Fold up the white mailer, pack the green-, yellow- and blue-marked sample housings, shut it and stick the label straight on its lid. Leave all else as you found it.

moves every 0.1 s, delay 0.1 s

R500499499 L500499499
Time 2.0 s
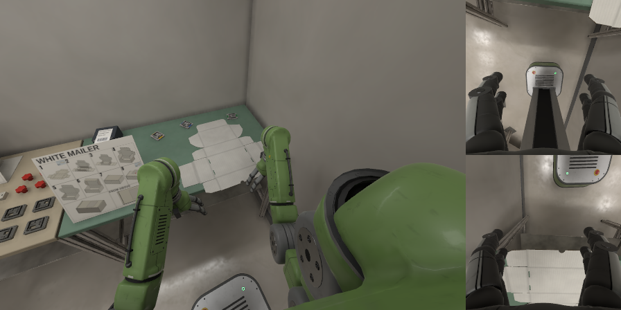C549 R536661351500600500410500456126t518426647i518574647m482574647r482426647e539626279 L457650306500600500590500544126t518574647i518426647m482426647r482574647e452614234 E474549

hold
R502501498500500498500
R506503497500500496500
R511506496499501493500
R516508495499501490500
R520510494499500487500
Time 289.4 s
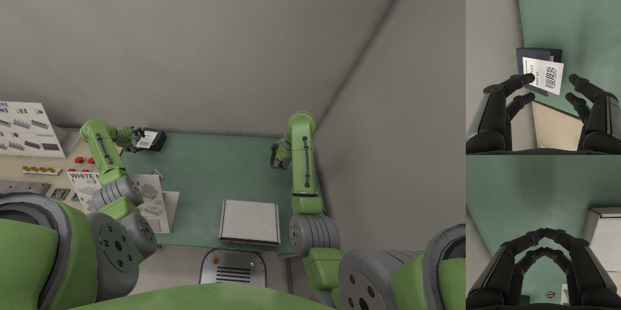C557 R548660343492599506491506401000t518497646i518507646m482506646r482497646e552620265 L381673386509584554487555417051t518549647i518481644m482481644r482548647e420619289 E504556

Li500508498m500508498
Li500507499m500507499
Li500507499m500507499
L501498498i500507499m500507499
Li500507498m500507498
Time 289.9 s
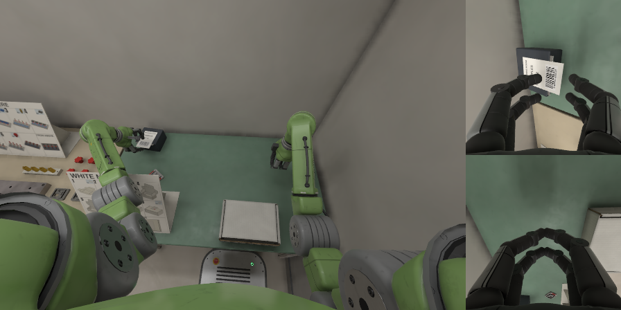C557 R548660343492599506491506401000t518497646i518507646m482506646r482497646e552620265 L381673386509584554487555417040t518549647i518492642m482492642r482548647e420619289 E504556

Li500507498m500507498
Li500507497m500507497
Li500507497m500507497
Li500506498m500506498
Lt500483500r500489500
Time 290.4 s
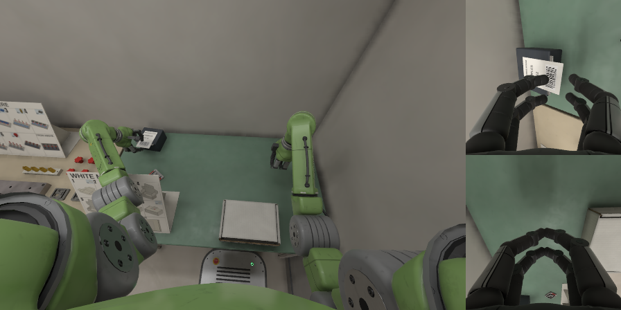C557 R548660343492599506491506401000t518497646i518507646m482506646r482497646e552620265 L381673386509584554487555417030t518549647i518502638m482502638r482548647e421619289 E504556

Lt500489502r500493501
Lt500487501r500490500
Lt500488500r500491500
Lt500486500r500491500
Lt500487499r500492500
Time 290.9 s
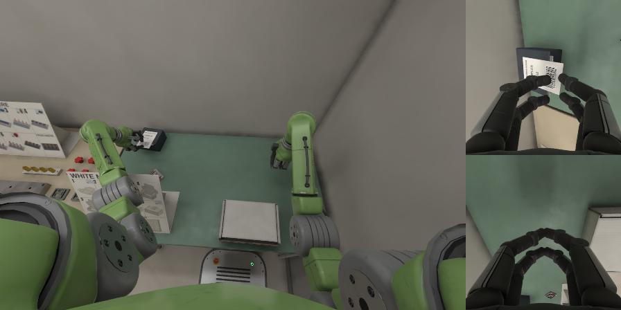C557 R548660343492599506491506401000t518497646i518507646m482506646r482497646e552620265 L381673386509584554487555417006t518526648i518504638m482504638r482534647e421619289 E504556

Lt500487499r500492500
Lt500487498r500492500
Lt500487498r500492500
Lt500488497r500492500
Lr500492499
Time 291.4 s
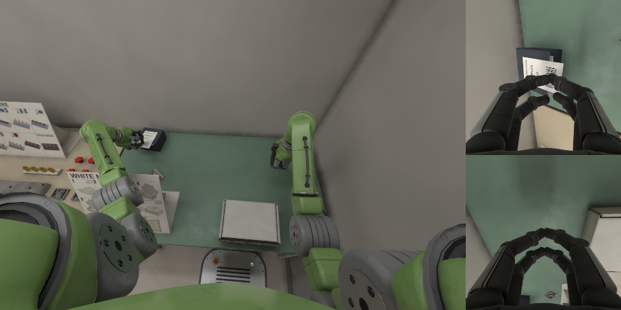C557 R548660343492599506491506401000t518497646i518507646m482506646r482497646e552620265 L381673386509584554487555417000t518511647i518501639m482504638r482523647e421619289 E504556

Lr500492498
Lr500492498
Li500504498r500491498
Lr500490496
Lr500490496
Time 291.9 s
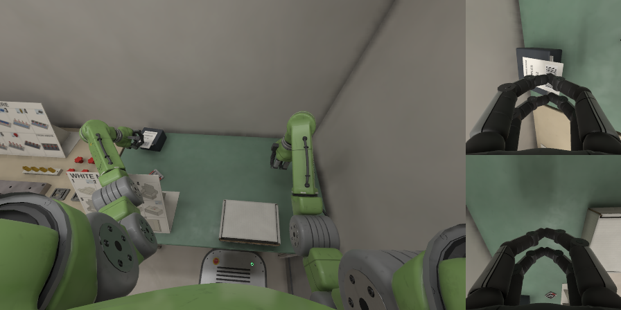C557 R548660343492599506491506401000t518497646i518507646m482506646r482497646e552620265 L381673386509584554487555417000t518510647i518500639m482502639r482513645e421619289 E504556

Lr500490496
Lm500502499r500490496
hold
Lr500490496
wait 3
Lt500506498r500507501
Lt500507499
Lt500508499r500508501
Lt500511501r500508501
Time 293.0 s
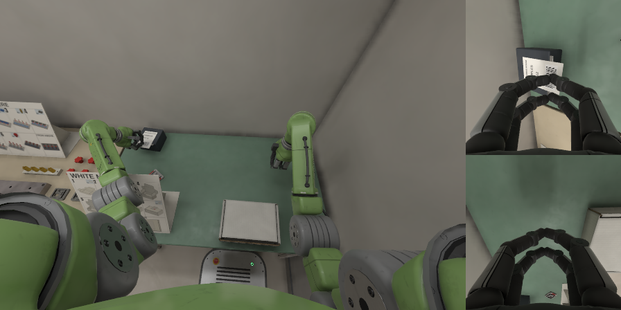C557 R548660343492599506491506401000t518497646i518507646m482506646r482497646e552620265 L381673386509584554487555417000t518517646i518504638m482503638r482518646e421619289 E504556

Lt500512501r500508501
Lt500512501r500508501
Lt500512500r500508501
Lt500509500r500507500
Lr500507500
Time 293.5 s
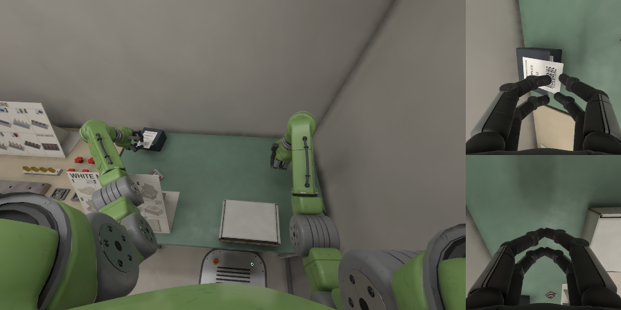C557 R548660343492599506491506401000t518497646i518507646m482506646r482497646e552620265 L381673386509584554487555417015t518536647i518504638m482504638r482529647e421619289 E504556

Lr500507500
Lr500507500
hold
hold
hold
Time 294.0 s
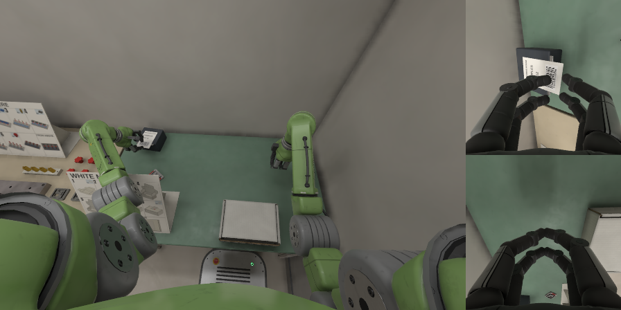C557 R548660343492599506491506401000t518497646i518507646m482506646r482497646e552620265 L381673386509584554487555417017t518537647i518504638m482504638r482538647e421619289 E504556

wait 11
Re500501501 L500500500499500500500e498492504
L499501501
L499501501498500501500
L499503500497501501500
L500501499
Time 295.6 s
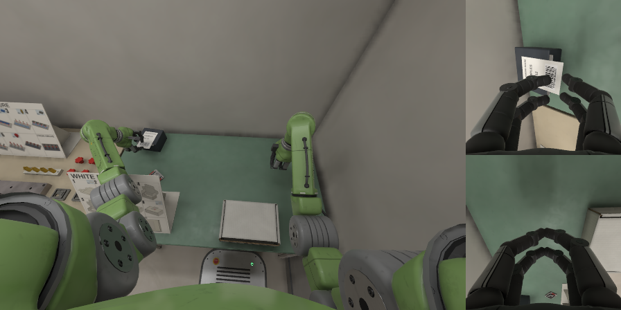C557 R548660343492599507491506401000t518497646i518507646m482506646r482497646e552621266 L380674387509585552487553416017t518537647i518504638m482504638r482538647e419617291 E504556

L501501496498500500500
L501500496498500501500
L501499497
hold
hold
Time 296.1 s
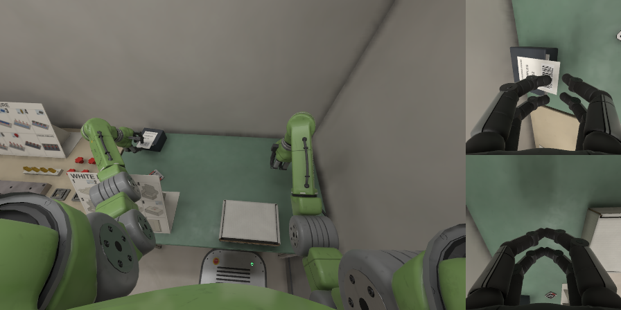C557 R548660343492599506491506401000t518497646i518507646m482506646r482497646e552621265 L380675386508587549485550415017t518537647i518504638m482504638r482538647e419617292 E504556

L501499499
L502505501499500500500
L502511503498500500500
L502514504498500500500
L502514504498500501500
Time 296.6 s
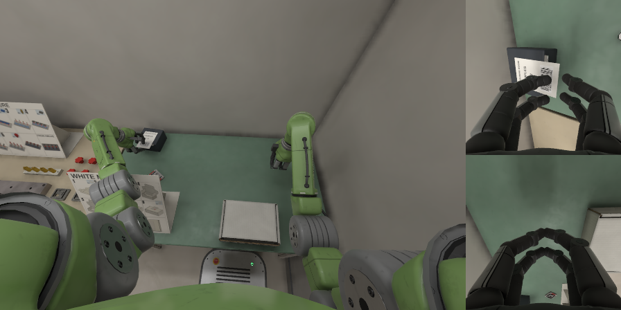C557 R548660343492599506491506401000t518497646i518507646m482506646r482497646e552621266 L380680387509588547485548414017t518537647i518504638m482504638r482538647e419616294 E504556

L502508502
hold
hold
L501501500
L501505502
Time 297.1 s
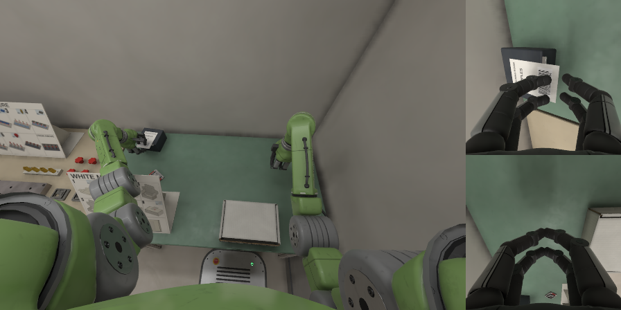C557 R548660343492599506491506401000t518497646i518507646m482506646r482497646e552621265 L380682388508588546485547413017t518537647i518504638m482504638r482538647e418616295 E504556

L502506503
L502506503
L501504503499500500500
L501504502
L501501501
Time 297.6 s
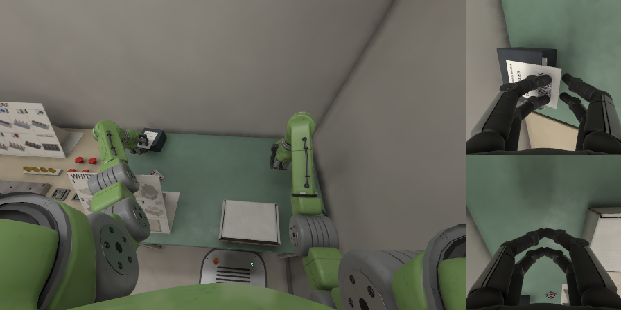C557 R548660343492599506491506401000t518497646i518507646m482506646r482497646e552621265 L380686390508589546485546413017t518537647i518504637m482504637r482538647e417613298 E504556

hold
L501501498i500499501
Lm500499501
Lt500489500r500492500
Lt500491502r500496502
Lt500486499i500501499m500501499r500489499
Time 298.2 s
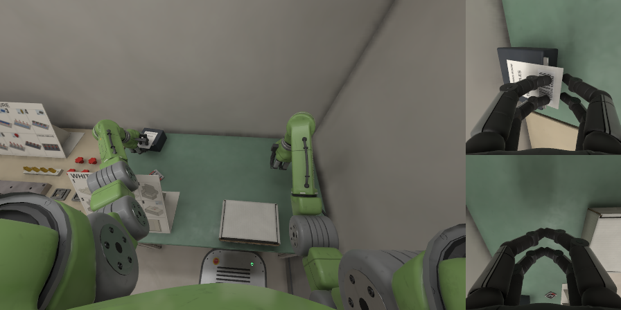C557 R548660343492599506491506401000t518497646i518507646m482506646r482497646e552621266 L380686391508589546485546413011t518532647i518504637m482504637r482535647e417613299 E504556

Lt501484497i500502497m500503497r500489498
Lt501481495i500504496m500504496r500489498
Lt501481495i500505496m500506496r500490498
Lt500482493i500506497m500507496r500490497
Lt500481493i500505499m500506498r500490497
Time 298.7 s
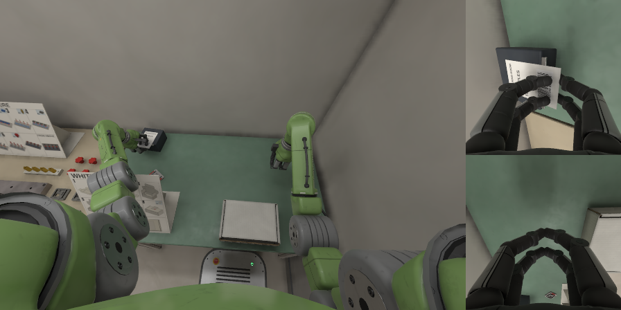C557 R548660343492599507491506401000t518497646i518507646m482506646r482497646e552621266 L380686390508589546485546413002t519523647i518505635m482505635r482523646e417614299 E504556

hold
hold
Lr500490497
hold
hold
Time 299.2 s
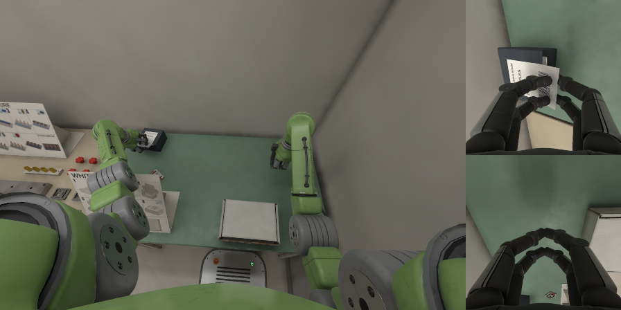C557 R548660344492599507491506401000t518497646i518507646m482506646r482497646e552621267 L380685391508589546484546413000t519521646i518505635m482505635r482519645e417613300 E504556

L502502501
L502500501i500503499m500504498r500492497
L502498501
L502497501
L502497501500499500500
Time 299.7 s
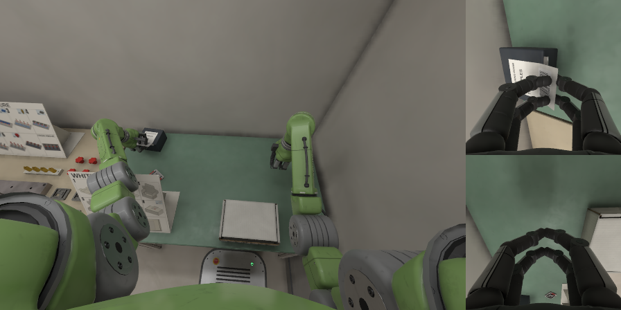C557 R548660344492599507491506401000t518497646i518507646m482506646r482497646e552621267 L380683391508589546485546413000t519516645i518504636m482504636r482517644e417613299 E504556

L502497500
hold
hold
L502499499t500489496m500504498
hold
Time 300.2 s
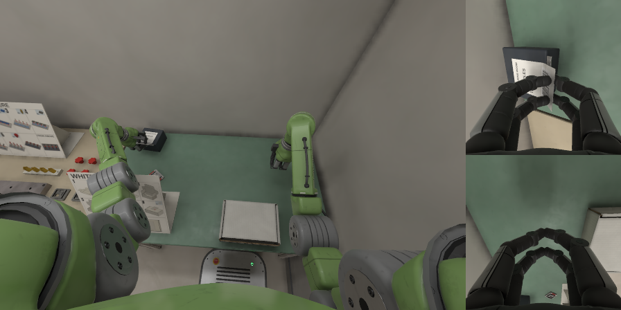C557 R548660343492599506491506401000t518497646i518507646m482506646r482497646e552621266 L380682390508589546485546413000t519515645i518504636m482504636r482516644e418613298 E504556

L502498499
L502495500t500488496
L502492500
L502489500
L502488500
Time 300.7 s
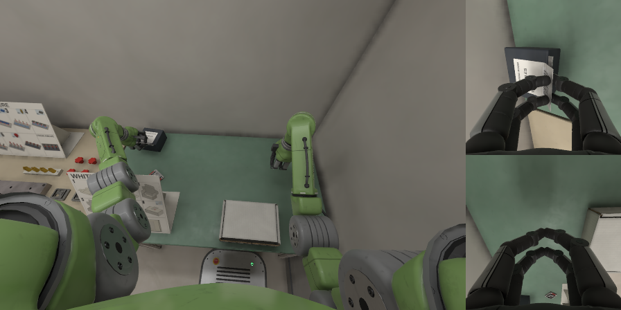C557 R548660343492599506491506401000t518497646i518507646m482506646r482497646e552621265 L381680390508589546485546413000t519513645i518503636m482503637r482515644e418613298 E504556

L502488501
L502488501
L501489501
L501489500
L501488500
